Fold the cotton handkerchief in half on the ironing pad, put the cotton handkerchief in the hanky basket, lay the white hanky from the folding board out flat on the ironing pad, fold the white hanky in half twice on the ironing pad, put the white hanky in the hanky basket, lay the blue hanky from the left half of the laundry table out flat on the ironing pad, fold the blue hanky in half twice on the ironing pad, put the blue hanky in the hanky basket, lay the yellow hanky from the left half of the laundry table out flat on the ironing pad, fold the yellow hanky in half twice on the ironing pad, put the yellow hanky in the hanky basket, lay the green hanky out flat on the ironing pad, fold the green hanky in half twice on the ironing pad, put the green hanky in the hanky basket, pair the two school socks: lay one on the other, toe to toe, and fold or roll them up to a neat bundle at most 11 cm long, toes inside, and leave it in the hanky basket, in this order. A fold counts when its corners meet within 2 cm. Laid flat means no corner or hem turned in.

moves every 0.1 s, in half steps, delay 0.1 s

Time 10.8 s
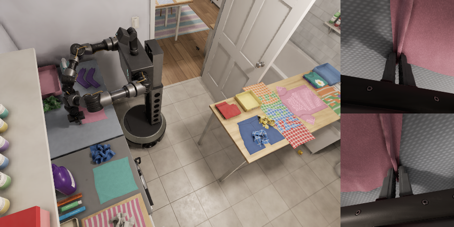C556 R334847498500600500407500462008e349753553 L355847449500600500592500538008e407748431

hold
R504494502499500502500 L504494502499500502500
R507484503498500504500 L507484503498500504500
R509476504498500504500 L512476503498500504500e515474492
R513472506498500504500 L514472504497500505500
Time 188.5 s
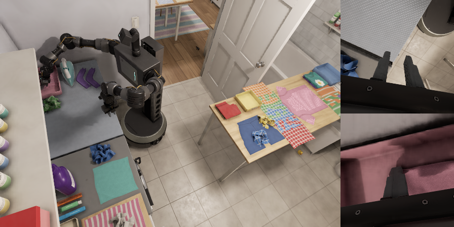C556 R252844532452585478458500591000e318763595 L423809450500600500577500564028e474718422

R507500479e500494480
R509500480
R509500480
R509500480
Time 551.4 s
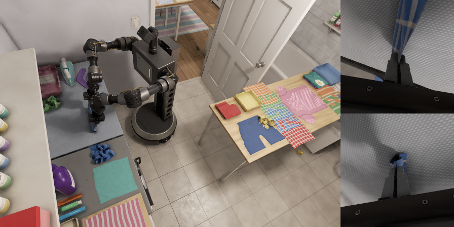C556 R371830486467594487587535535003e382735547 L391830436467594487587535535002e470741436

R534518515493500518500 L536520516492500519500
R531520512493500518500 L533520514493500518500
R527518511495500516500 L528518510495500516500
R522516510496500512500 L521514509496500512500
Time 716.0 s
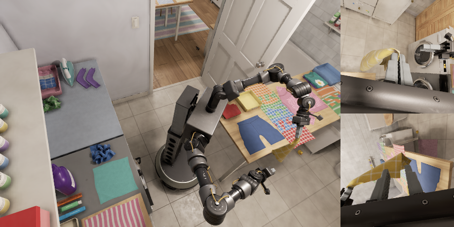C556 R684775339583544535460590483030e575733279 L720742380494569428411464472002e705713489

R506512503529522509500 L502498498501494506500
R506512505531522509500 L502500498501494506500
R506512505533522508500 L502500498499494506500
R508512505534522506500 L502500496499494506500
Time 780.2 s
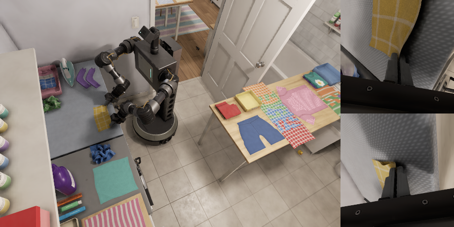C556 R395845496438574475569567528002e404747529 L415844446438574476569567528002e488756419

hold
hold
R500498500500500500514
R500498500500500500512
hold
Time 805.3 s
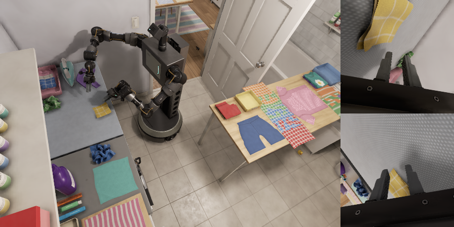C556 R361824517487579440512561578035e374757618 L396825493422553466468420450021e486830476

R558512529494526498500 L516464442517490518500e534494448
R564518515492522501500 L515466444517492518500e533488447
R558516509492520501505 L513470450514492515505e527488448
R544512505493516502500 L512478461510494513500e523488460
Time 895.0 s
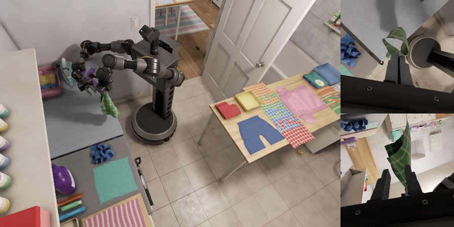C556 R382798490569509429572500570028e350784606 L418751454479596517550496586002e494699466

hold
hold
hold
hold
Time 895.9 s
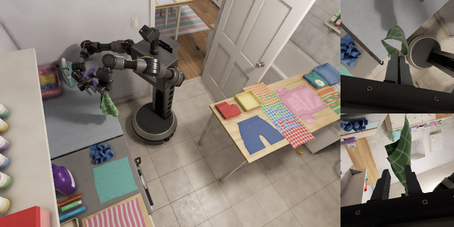C556 R382798490569509429572500570028e350784606 L418751454479596517552496586002e494698466

L499498499493522501500
L499498499490526501500
L497498497490530501500
L497500500490528501500
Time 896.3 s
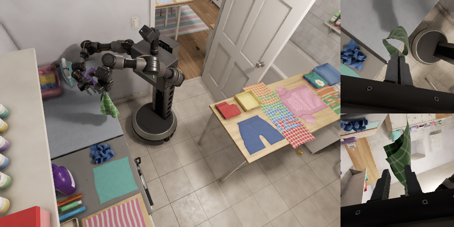C556 R382798490569509429572500570028e350784606 L418751454480597515564501577002e493698468

L497500497490528501500
L497500497490530501500
L497498497490530501500
L497498497490528504500
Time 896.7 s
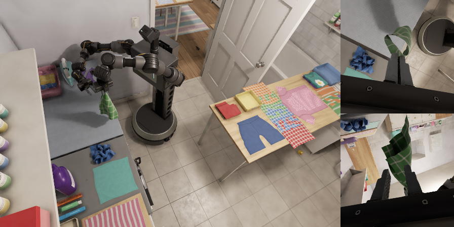C556 R382798490569509429572500570028e350784606 L417751453483598513579506561002e492696471

L497498497490528504500
L497498497490528501500
L499500499490530501500
L496500499490530501500
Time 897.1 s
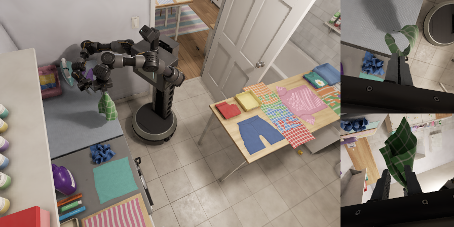C556 R382798490569509429572500570028e350784606 L416751453483598509590512541002e492695474

L497500497489530503500
L497498497489528503500
L499498496490528501500
L497498497490528501500
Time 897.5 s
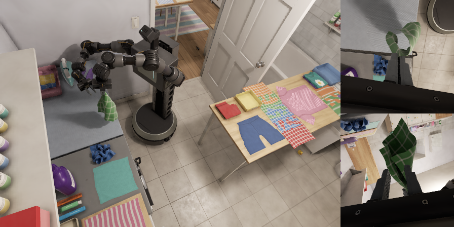C556 R382798490569509429572500570028e350784606 L416751452483598505596515523002e492694475

L496500496490528501500
L496500496489528500500
L497500497487528501500
L497498497487528501500
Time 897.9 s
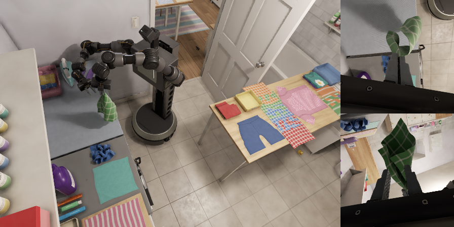C556 R382798490569509429572500570028e350784606 L415751451483599500599517499002e492693478

L497498497487528501500
L496498496487528499500
L496498496487528499500
L493498496487528501500
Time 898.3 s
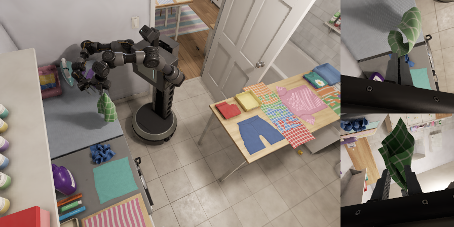C556 R382798490569509429572500570028e350784606 L414751451483598496597516480002e492692480

L496500496487528501500e499502501
L497498494487528501500
L496500496487528499500
L494498494487528499500e496502501
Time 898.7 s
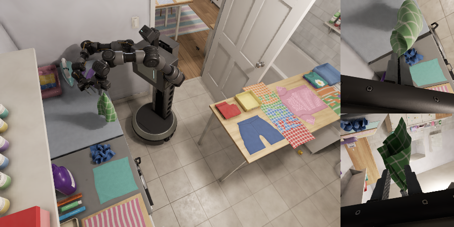C556 R382798490569509429572500570028e350784606 L413750450481598491590514460002e492692481

L494498497486528500500e499502496
L496498496487528501500
L496500496486526500500e504500496
L496500496486526500500
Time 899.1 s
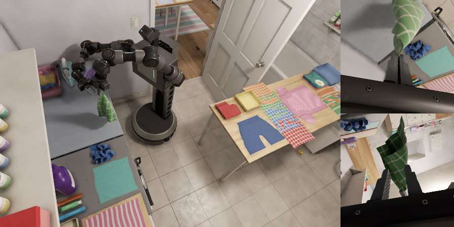C556 R382798490569509429572500570028e350784606 L412750449478597485581509441002e492692481

L496500496484526501500e507500493
L496498496484526501500
L496498496483526503500e511498489
L494498497483526503500
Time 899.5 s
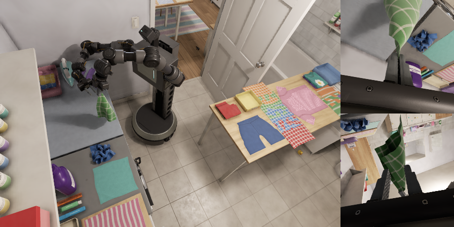C556 R382798490569509429572500570028e350784606 L410750448474594479568502427002e493692480

L496498496483526503500
L496498496483524503500e516494493
L497498497483522503500
L496498499484520501500e511498489
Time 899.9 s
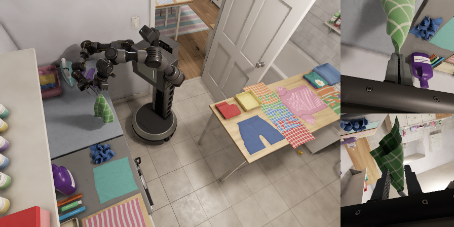C556 R382798490569509429572500570028e350784606 L409750447468591473554494416002e496691478

L497498497487516501500
L499500499493510501500
L499500499497506500500
hold
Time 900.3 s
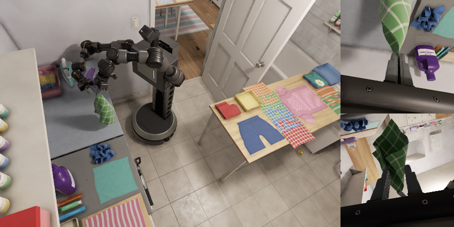C556 R382798490569509429572500570028e350784606 L409750447464588470545488412002e498690476

hold
hold
hold
hold
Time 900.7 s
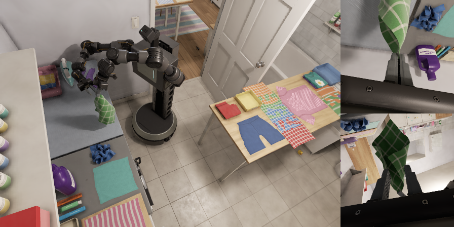C556 R382798490569509429572500570028e350784606 L409750447464588470545488411002e498690476

hold
hold
hold
hold
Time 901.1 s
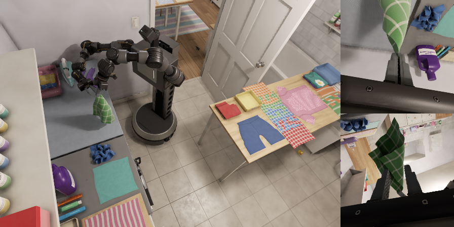C556 R382798490569509429572500570028e350784606 L409750447464588470545488411002e498690476

hold
hold
hold
hold
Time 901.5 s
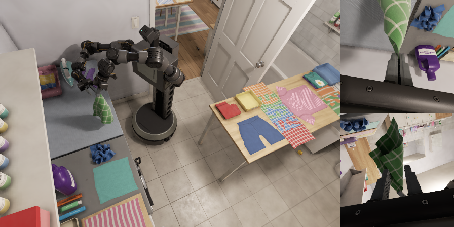C556 R382798490569509429572500570028e350784606 L409750447464588470545488412002e498690476

hold
hold
hold
hold
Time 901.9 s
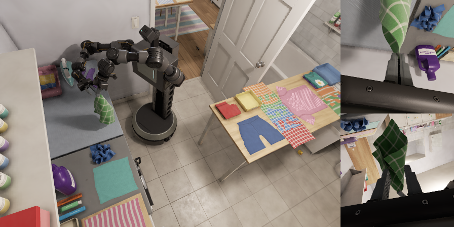C556 R382798490569509429572500570028e350784606 L409750447464588470545488412002e498690476

hold
hold
hold
hold
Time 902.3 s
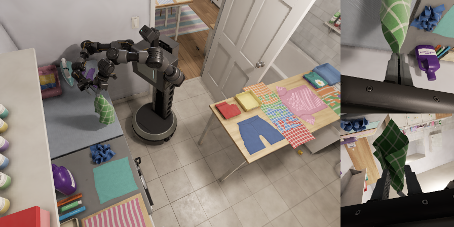C556 R382798490569509429572500570028e350784606 L409750447464588470545488412002e498690476

hold
hold
hold
hold
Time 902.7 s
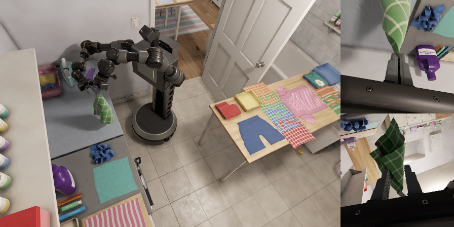C556 R382798490569509429572500570028e350784606 L409750447464588470545488412002e498690476

hold
hold
hold
hold
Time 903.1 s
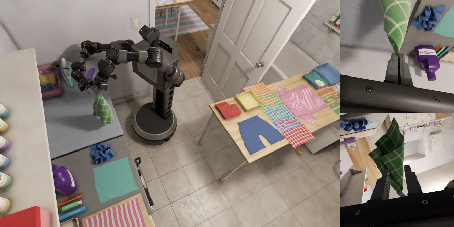C556 R382798490569509429572500570028e350784606 L409750447464588470545488412002e498690476

hold
hold
hold
hold
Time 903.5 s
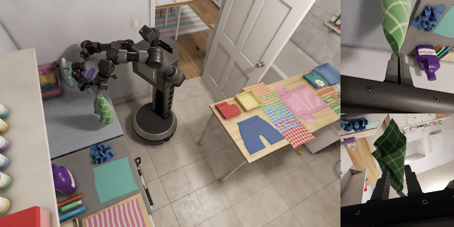C556 R382798490569509429572500570028e350784606 L409750447464588470545488412002e498690476

hold
hold
hold
hold
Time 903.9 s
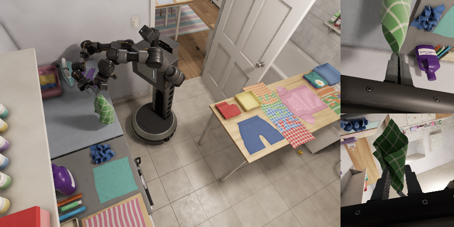C556 R382798490569509429572500570028e350784606 L409750447464588470545488412002e498690476

hold
hold
hold
hold
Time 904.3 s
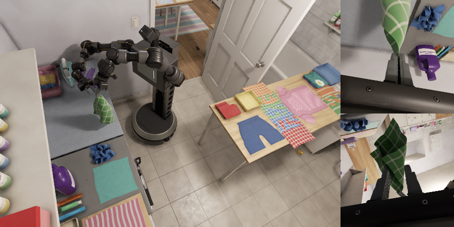C556 R382798490569509429572500570028e350784606 L409750447464588470545488412002e498690476

hold
hold
hold
hold
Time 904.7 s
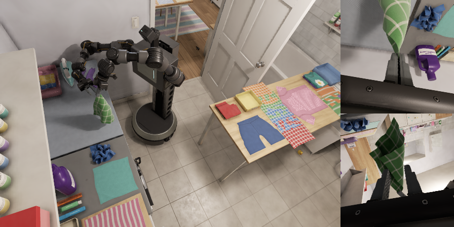C556 R382798490569509429572500570028e350784606 L409750447464588470545488412002e498690476

hold
hold
hold
hold
